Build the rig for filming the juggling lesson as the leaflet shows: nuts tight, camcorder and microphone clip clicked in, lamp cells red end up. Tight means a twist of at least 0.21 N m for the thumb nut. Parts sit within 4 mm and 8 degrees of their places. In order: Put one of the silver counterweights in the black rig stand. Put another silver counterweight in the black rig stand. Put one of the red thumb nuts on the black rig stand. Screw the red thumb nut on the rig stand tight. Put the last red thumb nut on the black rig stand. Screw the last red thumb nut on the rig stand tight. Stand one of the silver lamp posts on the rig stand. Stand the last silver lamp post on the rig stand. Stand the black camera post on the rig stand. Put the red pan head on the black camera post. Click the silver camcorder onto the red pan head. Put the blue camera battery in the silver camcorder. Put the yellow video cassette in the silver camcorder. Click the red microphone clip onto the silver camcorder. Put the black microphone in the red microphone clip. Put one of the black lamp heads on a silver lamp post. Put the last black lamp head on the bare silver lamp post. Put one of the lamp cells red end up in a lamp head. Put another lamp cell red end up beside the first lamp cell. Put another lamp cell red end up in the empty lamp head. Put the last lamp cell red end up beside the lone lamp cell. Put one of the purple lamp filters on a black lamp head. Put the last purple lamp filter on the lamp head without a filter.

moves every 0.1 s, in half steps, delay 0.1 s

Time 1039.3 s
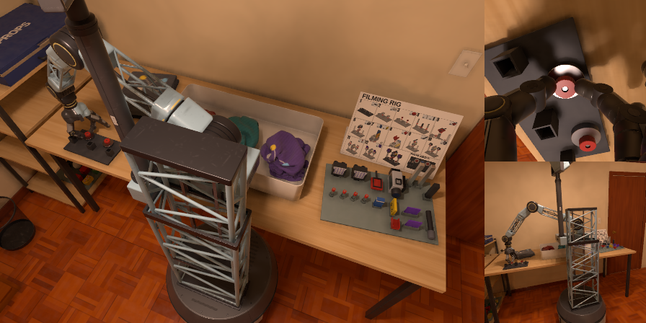C553 R310784513500600500570500571021t500477676i530595676m500521678r470598675e378634463

R504500497498512499500
R504500497500512500500
R504500495500510500500
R504500497500510500500
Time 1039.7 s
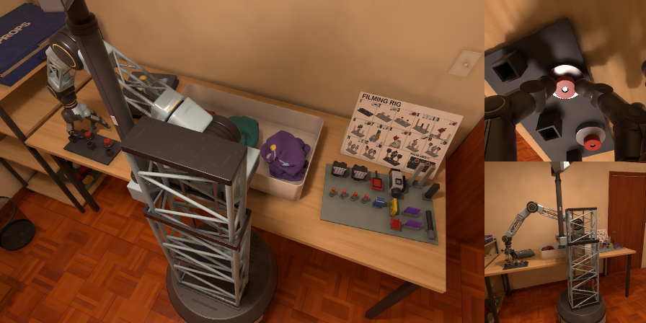C553 R310784513499600500575500566021t500477676i530595676m500521678r470598675e377634463

R504500497500510500500
hold
R504500495498504499500
hold
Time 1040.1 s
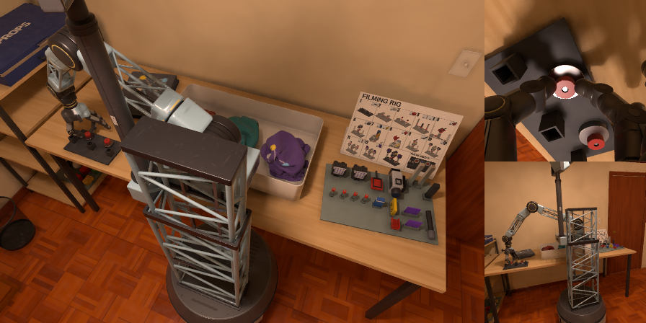C553 R310784513499600501578500562021t500477676i530595676m500521678r470598675e377634462

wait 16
R501498498500500500500
hold
hold
hold
hold
R500498500500500500500
hold
hold
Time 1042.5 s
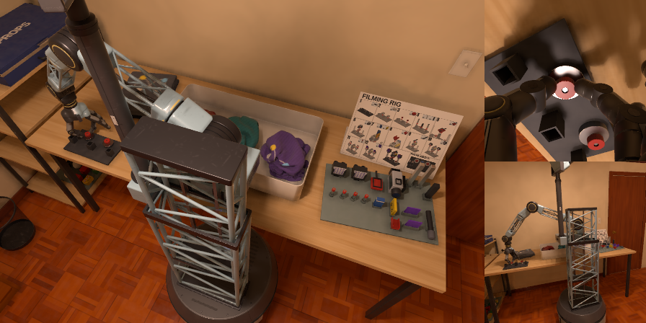C553 R310784513500600500578500563020t500477676i530595676m500521678r470598675e377635462

hold
R500498500500500500500
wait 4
Rt500510497m500485495
Rt500499500m500499500
Rm500501500
hold
Rt500500499
Rt500499500m500501500
Rt500495500i500502499m500504500r500502499
Rt500494500i500514492m500506500r500514492
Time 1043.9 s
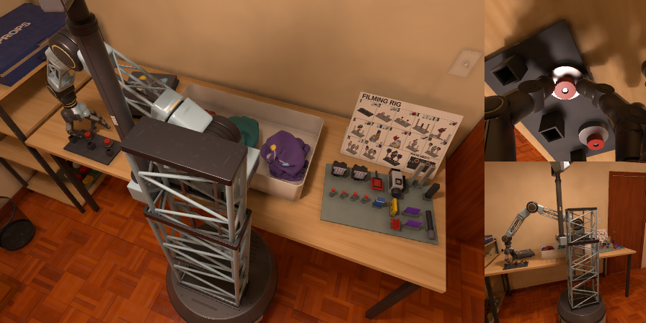C553 R310784513500600500578500563025t500475676i530595676m500523678r470598675e377635462

Ri500517491m500504500r500516490
Rt500498500i500516490r500514491
R504500497500494500500i500514491r500511492
R505500494500482500500i500512491r500510492
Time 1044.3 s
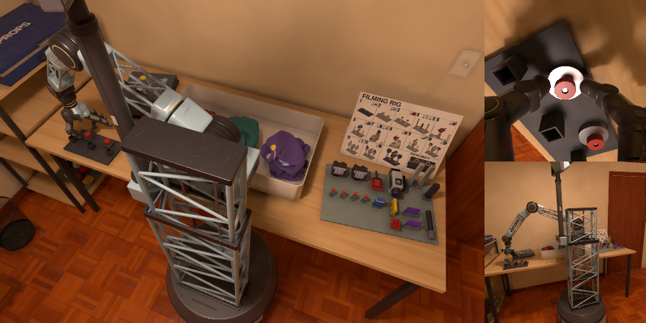C553 R310784513500600500578500563035t500470676i530611667m500528678r470613666e377635462

R505500494500462500500i500508493
R502500496500440500500i500504497r500505496
R500502500500428500500i500505496
R501500503500424500500i500504496
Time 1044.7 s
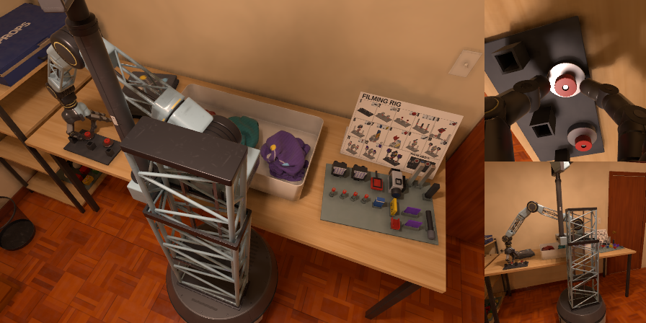C553 R310784512500600500560500580035t500470676i530621661m500528678r470623659e378634465

R502500501500424500500r500502498
R500498500500424500500i500502498
R501500498500432500500i500503498
R500498500500448500500i500504496r500503497
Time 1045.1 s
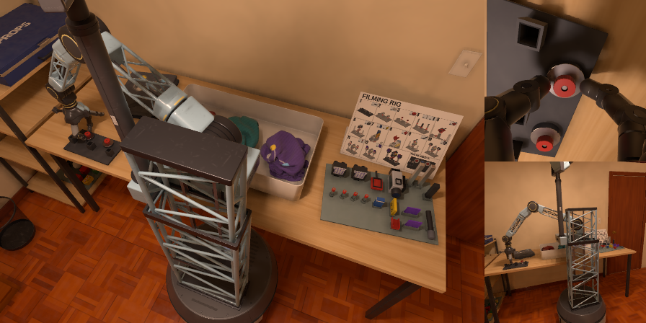C553 R310784513500600500509500600035t500470676i530622660m500528678r470623659e382634471

R502498501500468500500i500502498
Ri500501499
hold
hold
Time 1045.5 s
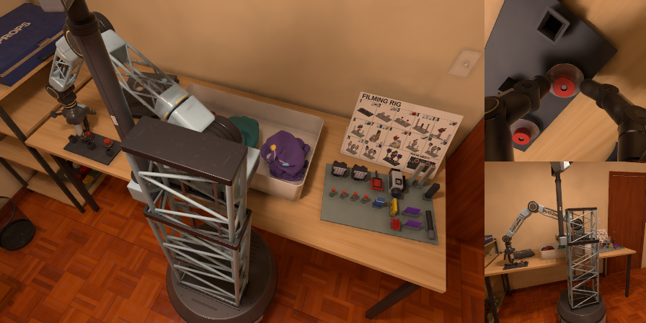C553 R310784513500600500482500598035t500470676i530625657m500528678r470622659e384634474

R503500499
R505500498
hold
hold
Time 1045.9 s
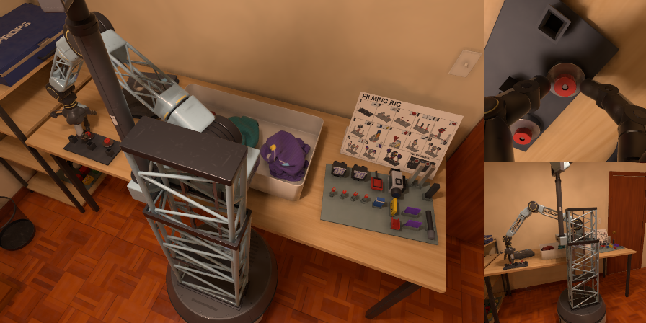C553 R311784512500600500483500598035t500470676i530625657m500528678r470622659e384634474

hold
Rt500502500m500498500r500502498
Rt500505500m500495500
Rt500505500m500495500
Rt500505500m500495500r500503497
Rt500505500m500495500
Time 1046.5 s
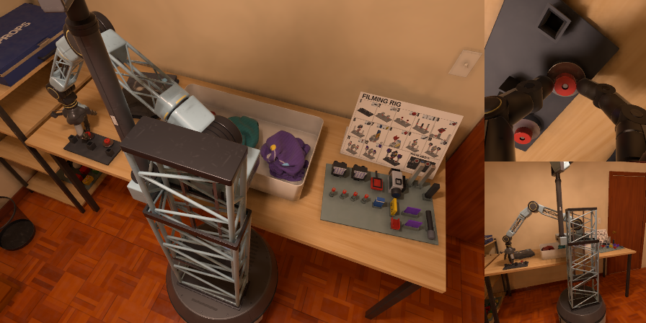C553 R311784512500600500483500598026t500474676i530625657m500523678r470621660e384634474

Rt500501500m500499500
Rt500510496i500497503m500484494r500502498
Rt500521491i500493506m500468485r500498501
Rt500528487i500493506m500458477r500495504
Ri500492506r500494505
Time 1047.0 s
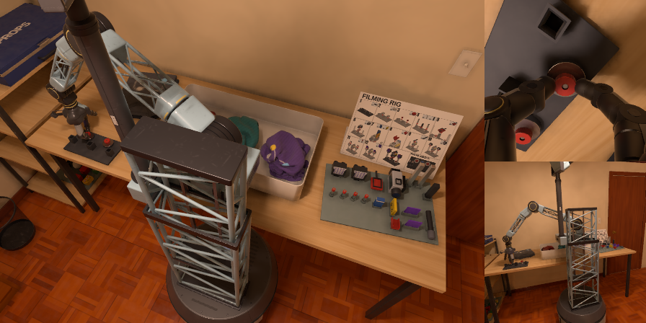C553 R311784512500600500483500599021t500477675i530620661m500521677r470617664e384634474

Rt500528487i500492506r500495503
Ri500492506m500459478r500496502
Ri500492505r500496502
Ri500492505r500492505
